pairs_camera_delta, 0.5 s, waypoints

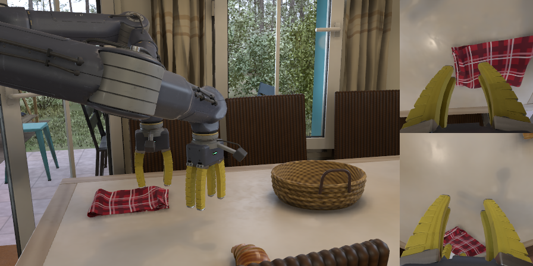R 16 170 994, 2 98 22, -58 19 -79, 69. L -129 143 1126, 3 97 22, -99 6 -15, 51. Camera 1225, -2 -97 -22

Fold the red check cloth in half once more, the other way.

R: position x=+0 y=+0 z=+0 grip=-1 | L: position x=-2 y=-7 z=+6 rotation rx=+0.1 ry=+0.0 rz=+0.2 grip=-40
